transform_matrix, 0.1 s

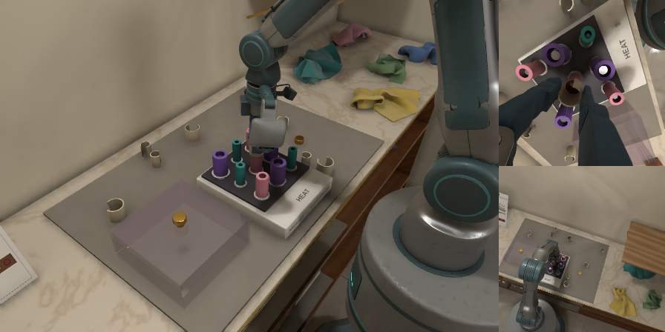R 445 -121 149, 1 1 -100, -43 90 0, 35. Camera 239 601 727, 23 -73 -65, -95 -31 1
matrix: -0.901 -0.433 0.014 0.445 -0.433 0.901 0.010 -0.121 -0.017 0.003 -1.000 0.149; gripper: 0.035

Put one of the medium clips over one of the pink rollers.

matrix: -0.901 -0.433 0.015 0.444 -0.433 0.901 0.010 -0.121 -0.018 0.002 -1.000 0.147; gripper: 0.000
